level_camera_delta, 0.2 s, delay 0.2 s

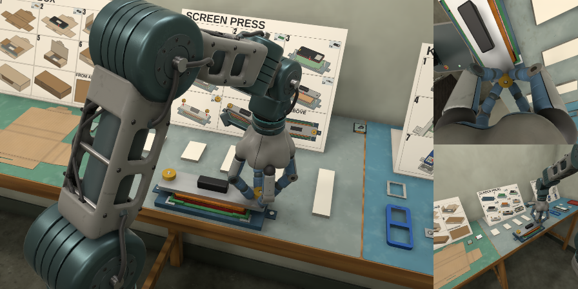R 100 588 628, 0 100 0, 100 0 8, 24, tips 0 -22 156, 21 0 155, 0 21 155, -22 0 155. Camera 647, 1 60 80, 100 -2 0

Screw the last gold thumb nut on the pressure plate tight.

R499499500500599500485t500503499i494500497m500492496r506500497
